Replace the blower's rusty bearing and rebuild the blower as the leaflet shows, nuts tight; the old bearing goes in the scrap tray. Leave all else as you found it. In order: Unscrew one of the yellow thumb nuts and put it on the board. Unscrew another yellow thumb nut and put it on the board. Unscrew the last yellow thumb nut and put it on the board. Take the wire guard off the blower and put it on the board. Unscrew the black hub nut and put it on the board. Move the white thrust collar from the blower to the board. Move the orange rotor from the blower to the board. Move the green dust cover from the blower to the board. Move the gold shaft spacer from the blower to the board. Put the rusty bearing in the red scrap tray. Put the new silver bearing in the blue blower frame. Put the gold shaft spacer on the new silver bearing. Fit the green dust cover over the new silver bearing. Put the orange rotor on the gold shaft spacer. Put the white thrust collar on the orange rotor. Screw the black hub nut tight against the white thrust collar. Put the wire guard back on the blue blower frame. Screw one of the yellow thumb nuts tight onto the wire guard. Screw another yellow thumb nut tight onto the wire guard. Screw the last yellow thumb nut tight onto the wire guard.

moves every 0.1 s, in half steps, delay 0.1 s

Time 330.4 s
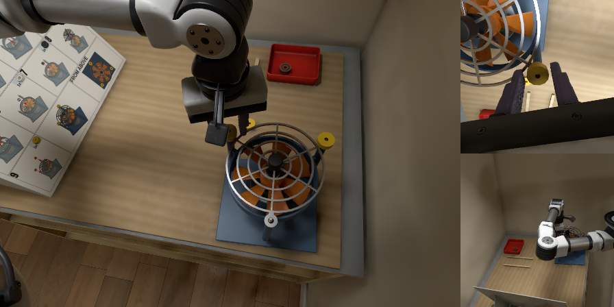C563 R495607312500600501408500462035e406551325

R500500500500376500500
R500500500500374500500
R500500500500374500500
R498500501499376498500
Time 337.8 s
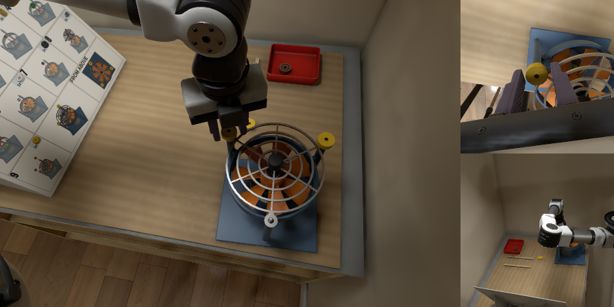C563 R495607312500600500590500544035e406535321

R500500500500422500500
R500500500500468500500
hold
hold
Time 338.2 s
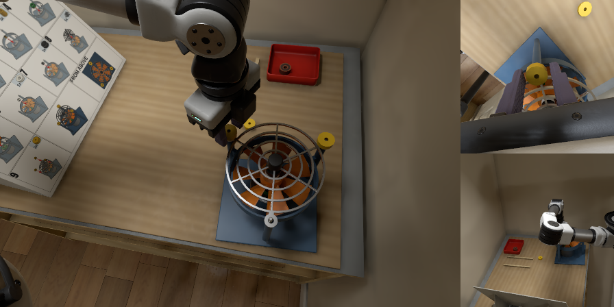C563 R495607312500600500561500579026e406532320

hold
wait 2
R501500502500548500500
R501500502500598500500
R501500502500624500500
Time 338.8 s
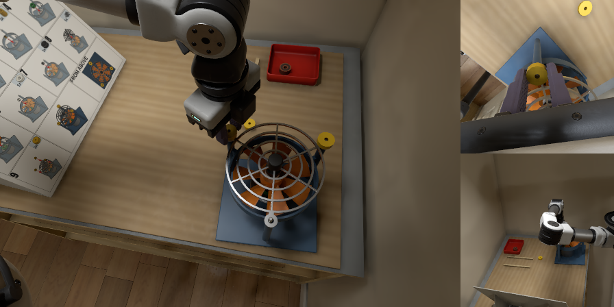C563 R495607312500600500576501565026e406535321

R501500502500626500500e496544514
R501498502500626500500
R501498502500626500500
R501498502500626500500
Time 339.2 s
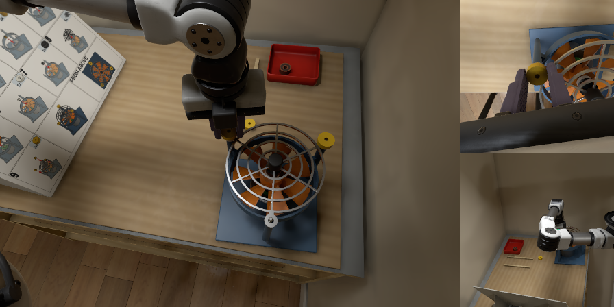C563 R495607312499600500598501483026e406543324

R500500500500626500500
R500498500500628500500
R500498500500628500500e498536507
R500498500500626500500
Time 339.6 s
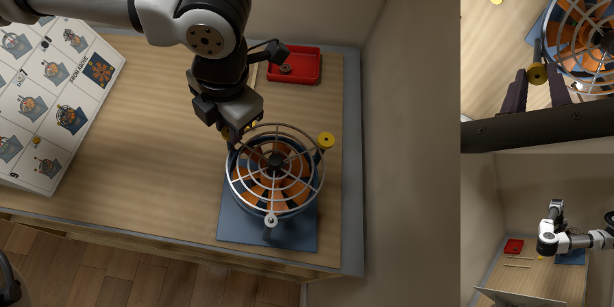C563 R495607312500600501549501413026e406549325

R501498502500624500500
R500498500500626500500
R500498500500626500500
R501498502500626500500
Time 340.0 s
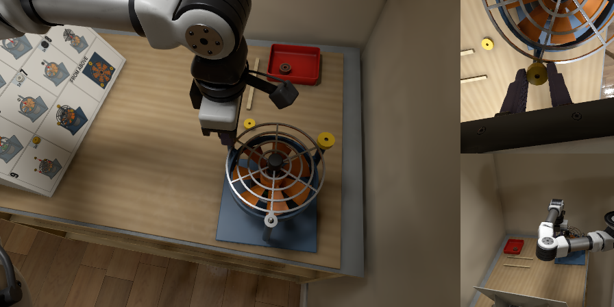C563 R495608312500600501464501407026e406555326

R503498501500626500500e506526504
R503498501500626500500
R503498501500626500500
R502498499500626500500
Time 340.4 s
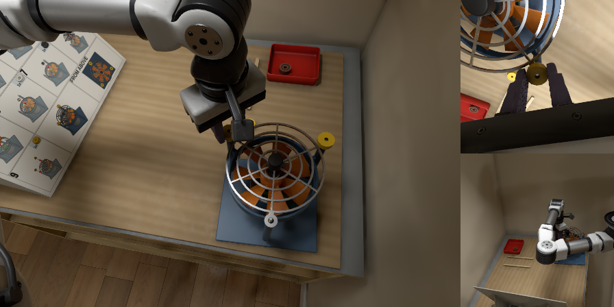C563 R495608312500600500405501469026e406559326

R502498499500626500500
R502498499500626500500e500494500
R502498499500626500500e502486499
R502498499500626500500
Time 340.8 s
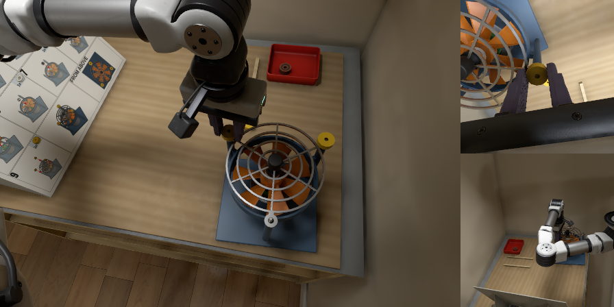C563 R495608312500600500415501553026e406560326

R502498499500618500515
R502498499500578500509
hold
R502498499500506500500
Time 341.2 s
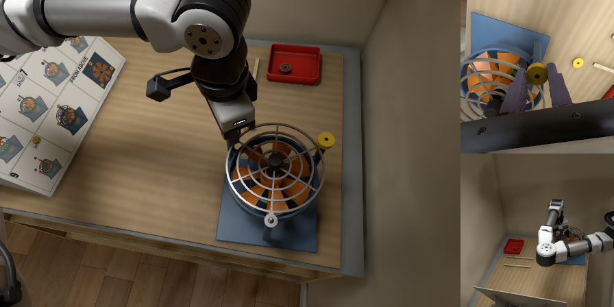C563 R495608312500600499467501594026e407562327

hold
hold
R500500500500490500500
R500500500500450500500
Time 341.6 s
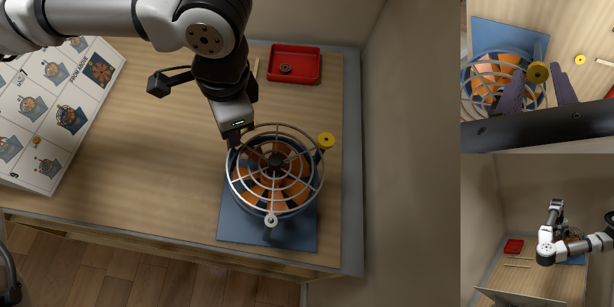C563 R495607312500600499467501594035e407561327

R500500500500406500500
R498500501500382500500
R498500501500376500500
R500500500500374500500
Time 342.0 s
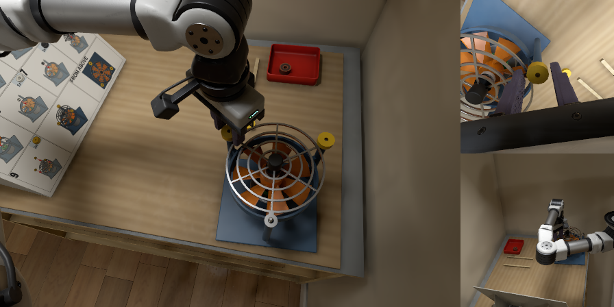C563 R495607312501600500417500556035e406557326

R500500500500374500500
R500500500500376500500
R500500500500376500500
R500500500499376498500e496480495
